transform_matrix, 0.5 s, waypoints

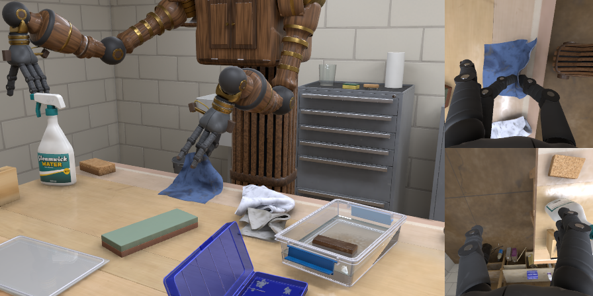R 660 -453 256, 0 0 -100, 0 100 0, 126, tips 0 -75 145, 23 74 147, 0 74 147, -23 74 147. L 523 114 92, 12 -35 -93, -99 -3 -12, 0, tips 0 6 145, 23 -83 144, 0 -10 146, -23 -78 145. Camera 1570 800 436, -83 -49 -25, -51 86 -1
right matrix: -1.000 0.000 0.001 0.660 0.000 1.000 0.000 -0.453 -0.001 0.000 -1.000 0.256; gripper: 0.126; thumb: 0.000 -0.075 0.145; index: 0.023 0.074 0.147; middle: 0.000 0.074 0.147; ring: -0.023 0.074 0.147
left matrix: -0.019 -0.992 0.125 0.523 -0.936 -0.026 -0.352 0.114 0.353 -0.124 -0.928 0.092; gripper: 0.000; thumb: 0.000 0.006 0.145; index: 0.023 -0.083 0.144; middle: 0.000 -0.010 0.146; ring: -0.023 -0.078 0.145

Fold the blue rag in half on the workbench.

right matrix: -1.000 0.001 -0.001 0.661 0.001 1.000 0.000 -0.452 0.001 0.000 -1.000 0.255
left matrix: 0.058 -0.995 -0.083 0.606 -0.939 -0.026 -0.343 0.117 0.339 0.098 -0.936 0.062; thumb: 0.000 -0.003 0.141; index: 0.023 -0.088 0.140; middle: 0.000 0.003 0.141; ring: -0.023 -0.077 0.146
